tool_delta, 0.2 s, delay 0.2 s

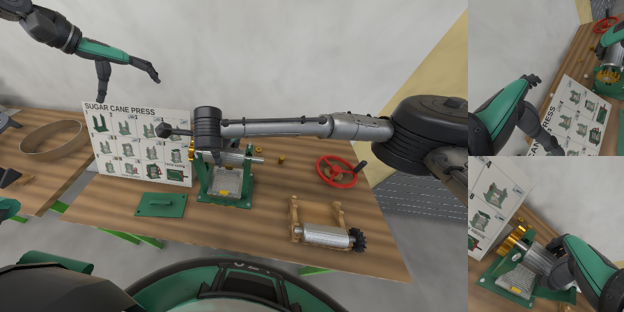R -41 373 312, 3 100 0, 13 0 99, 48, tips 15 14 125, 21 77 125, 4 78 126, -13 78 121, -28 76 109. L -291 225 424, 0 100 0, -72 0 -70, 96, tips 15 32 111, 21 -125 111, 4 -126 112, -13 -126 109, -29 -120 89. Base. Head 10 48. Camera 574, -1 77 64, 100 1 0

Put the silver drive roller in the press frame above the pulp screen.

R502498561500500500485t500531492i499484497m500490497r500496499l499498500 L500500500t500500500m500500500r500500501l500499498 B500500500
